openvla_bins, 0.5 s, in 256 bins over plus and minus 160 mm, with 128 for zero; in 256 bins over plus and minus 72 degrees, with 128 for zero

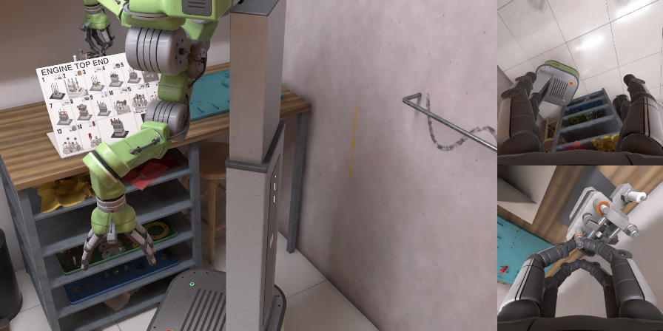R -546 -441 2049, 3 74 67, -94 -21 27, 6, tips 18 -11 145, 18 11 146, -18 5 145, -18 -5 145. L -295 209 1246, -3 84 54, -99 6 -14, 126, tips 18 74 147, 18 -74 147, -18 -74 147, -18 74 147. Base. Camera 1782, 2 -84 -54

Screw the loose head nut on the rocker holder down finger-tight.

136 134 120 125 215 184 0 128 128 128 128 128 128 128 128 128 128 128 128 128 128 128 128 128 128 255 128 128 128 128 128 128 128 128 128 128 128 128 128 128 128
